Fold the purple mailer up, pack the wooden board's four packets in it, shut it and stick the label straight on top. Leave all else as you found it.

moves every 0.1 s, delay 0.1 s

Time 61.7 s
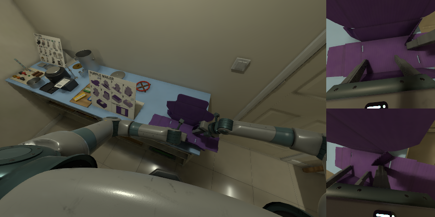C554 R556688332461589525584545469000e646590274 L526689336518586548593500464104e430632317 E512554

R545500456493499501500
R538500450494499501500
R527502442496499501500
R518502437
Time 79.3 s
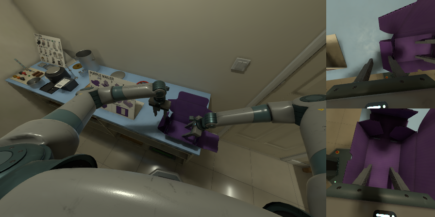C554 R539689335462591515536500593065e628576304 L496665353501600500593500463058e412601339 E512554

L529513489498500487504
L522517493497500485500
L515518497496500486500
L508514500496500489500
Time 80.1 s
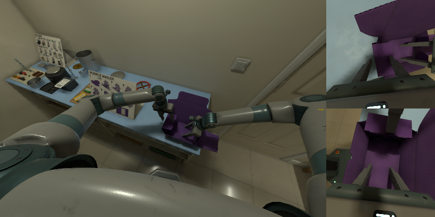C554 R539689336462591515536500593065e628576304 L509672350523597494590476463068e411608334 E512554

hold
hold
R499501497
R500490497
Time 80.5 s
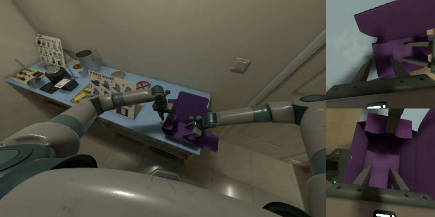C554 R539689336462591515536500593065e628576304 L509672350524597494590475463068e410608334 E512554

R506473494
R513455493500500499504
R519444491499500498500e525461486
R524443489498500497525e525458484 L498502499
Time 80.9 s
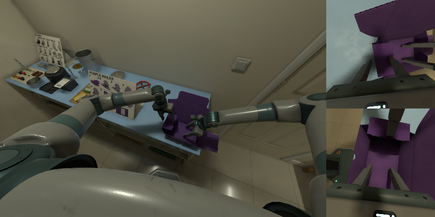C554 R541683334462591515537500593065e631571302 L509672349524597494590475464068e410608333 E512554

R533454486497500496500
R541469482497501496523e527472473
R545492481497501496500e528492467
R542511482497500497495e525511466
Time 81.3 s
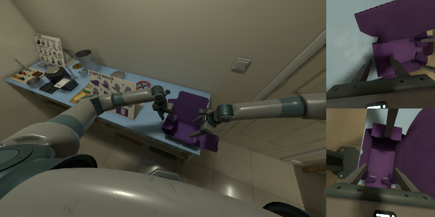C554 R551667330466593513537500593103e640559295 L509672349524597494590475464068e410608333 E512554

R529520488498500498500e515517477
R515520494499500499483e505518489
R504515499499500499500
R499512501500500499482
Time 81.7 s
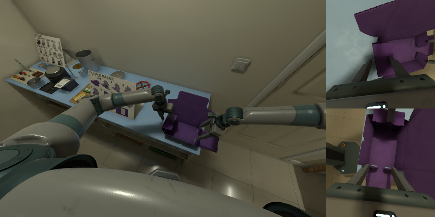C554 R561671326468594511537502593081e647562286 L509672350524597494590476464068e410608333 E512554

R499512502500500499500
R498512501501500499488
R499515501
R499515501501501499500
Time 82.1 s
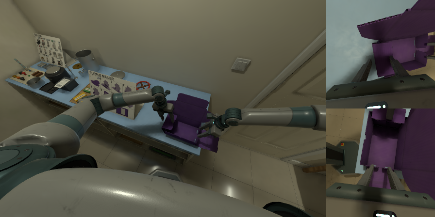C554 R562673327469594511537501593049e647564286 L509672350523597495590476464068e410609333 E512554

hold
R500514499
hold
R501514498499500498500
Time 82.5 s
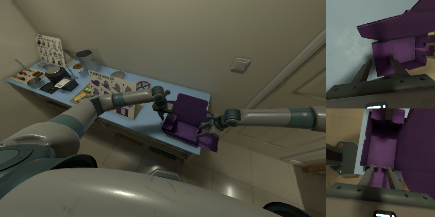C554 R561674328468594513538500593047e647566287 L509672350523597495590476464068e411609334 E512554

hold
R501513498
hold
R501513497499500498497 L504500499499500497472
